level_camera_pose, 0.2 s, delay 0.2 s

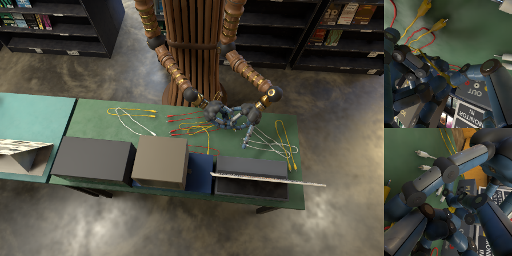R 192 1178 557, 80 38 -46, -24 -50 -83, 0, tips 0 17 152, 19 0 179, 0 -24 111, -20 0 179. L 197 1174 531, -66 66 -35, 67 73 10, 6, tips 0 19 161, 116 0 176, 0 -6 161, -129 0 171. Base. Camera 2061, -2 91 41, 100 3 0
R548794389580538454476450417000t500500500i500500500m500500500r500500500 L549793383434566465567573510006t500500500i500500500m500500500r500500500 B500500500

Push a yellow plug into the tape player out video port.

Rt500502500i487500497m500498502r515500497 L549793383434566465567573510000t500494497m500509493
